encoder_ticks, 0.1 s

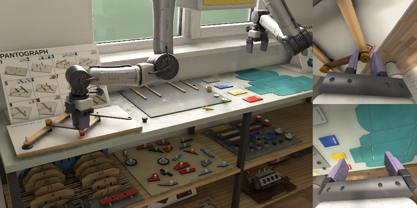R joints -36 17 35 132 33 -106 -12, 165 -447 189, 0 0 -100, 0 -100 0, 94. L joints -15 2 88 94 16 -95 18, -46 605 67, 0 0 -100, -97 -24 0, 32. Torso joints 503. Base. Camera -1130 929 600, 80 -47 -38, -50 -87 2
1643,2243,2444,3553,2428,843,1907,94,1874,2071,3050,3117,2225,964,2248,32,503,0,0,2048

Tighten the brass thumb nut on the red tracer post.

1644,2243,2443,3552,2427,844,1907,94,1959,2073,3138,3117,2137,945,2461,32,503,0,0,2048
